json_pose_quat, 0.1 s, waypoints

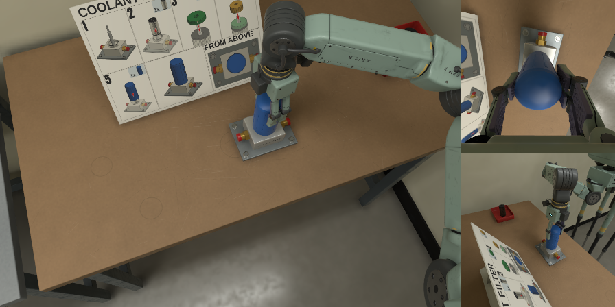R 670 272 144, 0 0 -100, -94 -34 0, 58. Base. Camera 260 433 883, 38 -7 -92, -16 -99 1
{"arm": {"position": [0.670, 0.272, 0.144], "rotation": [0.001, 0.819, -0.574, 0.000], "gripper": 0.058}, "base": [0.000, 0.000, 0.000]}

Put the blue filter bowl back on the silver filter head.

{"arm": {"position": [0.670, 0.272, 0.142], "rotation": [0.001, 0.811, -0.585, 0.000], "gripper": 0.048}, "base": [-0.001, 0.000, 0.000]}
